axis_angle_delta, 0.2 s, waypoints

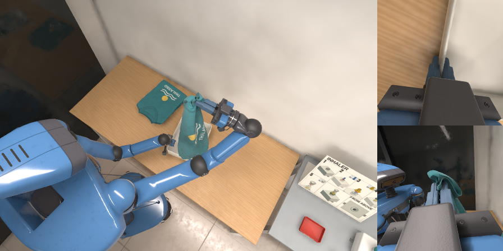R 527 -269 1667, -26 94 23, 97 26 0, 8. L 528 -43 849, 29 8 -95, 28 -96 0, 8. Base. Camera 168 -511 2388, 32 27 -91, 63 -78 0

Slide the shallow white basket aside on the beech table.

right position: -0.1 0.1 0.1; rotation: 0.81 -0.36 0.46 0.1; gripper: 0.6
left position: -1.9 1.1 -0.1; rotation: 0.01 0.02 -1.00 1.0; gripper: 0.2
